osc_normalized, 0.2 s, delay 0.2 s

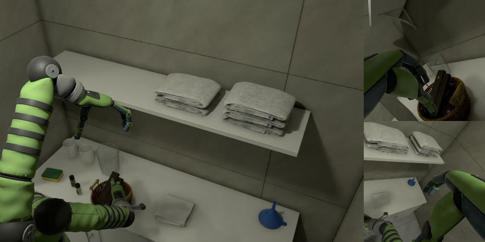R 355 67 755, 0 0 -100, 100 0 0, 118, tips 15 -28 141, 23 110 144, 6 110 144. L 387 302 171, -4 53 -85, 3 -85 -53, 50, tips 15 -9 146, 23 -73 144, 6 -73 144. Camera 307 -749 1414, 27 74 -62, 94 -34 0

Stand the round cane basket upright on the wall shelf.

[-0.005, 0.001, 0.001, 0.000, 0.000, 0.000, -1.00, 0.000, 0.000, 0.000, 0.000, 0.000, 0.000, 0.000, 0.000, 0.000, -0.004, -0.001, -0.002, -0.002, -0.002, 0.006, 0.16, 0.000, 0.000, 0.000, 0.000, 0.000, 0.000, 0.000, 0.000, 0.000]
